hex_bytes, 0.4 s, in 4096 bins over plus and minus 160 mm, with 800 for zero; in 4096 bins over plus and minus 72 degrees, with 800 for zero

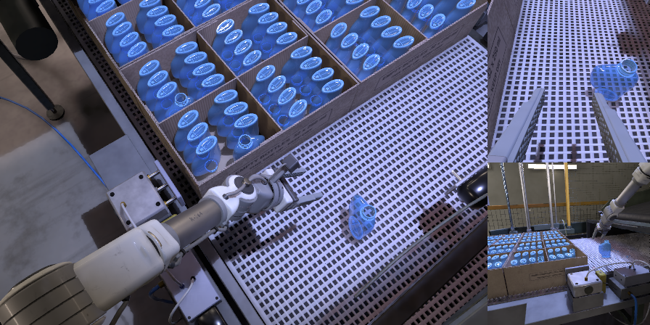R 123 823 322, 64 68 36, 50 0 -87, 56. Camera 1622, -2 91 42, 100 2 0

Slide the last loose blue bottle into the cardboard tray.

881C279348398D97D44CD
